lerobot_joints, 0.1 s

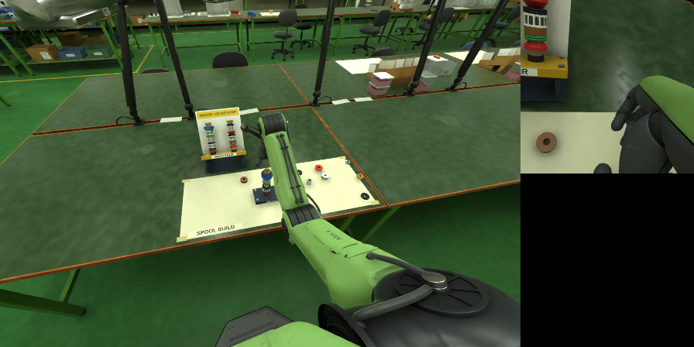R joints 40 5 84 -102 37, 631 -189 136, -12 31 -94, 79 -54 -28, 25, tips 16 19 107, 16 75 108, 7 44 75, -10 40 66. Torso joints 649. Base. Head -18 48. Camera 125 -25 663, 64 -21 -74, -31 -95 0
{"j1.pos": 40.2, "j2.pos": 4.9, "j3.pos": 83.9, "j4.pos": -101.6, "j5.pos": 36.9, "grip.pos": 26, "thumb_x.pos": 16.4, "thumb_y.pos": 19.1, "thumb_z.pos": 106.7, "index_x.pos": 16.2, "index_y.pos": 75.1, "index_z.pos": 107.6, "middle_x.pos": 6.5, "middle_y.pos": 43.7, "middle_z.pos": 74.5, "ring_x.pos": -10.0, "ring_y.pos": 40.4, "ring_z.pos": 65.6, "t1.pos": 648.9, "forward.pos": 0.0, "left.pos": 0.0, "turn_left.pos": 0.0, "pan.pos": -18.1, "tilt.pos": 47.9}

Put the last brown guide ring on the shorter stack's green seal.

{"j1.pos": 40.0, "j2.pos": 1.7, "j3.pos": 77.4, "j4.pos": -99.2, "j5.pos": 31.8, "grip.pos": 26, "thumb_x.pos": 16.3, "thumb_y.pos": 19.3, "thumb_z.pos": 106.8, "index_x.pos": 16.1, "index_y.pos": 75.4, "index_z.pos": 107.6, "middle_x.pos": 6.6, "middle_y.pos": 43.7, "middle_z.pos": 74.2, "ring_x.pos": -10.0, "ring_y.pos": 40.5, "ring_z.pos": 65.3, "t1.pos": 648.9, "forward.pos": 0.0, "left.pos": 0.0, "turn_left.pos": 0.0, "pan.pos": -18.0, "tilt.pos": 47.8}
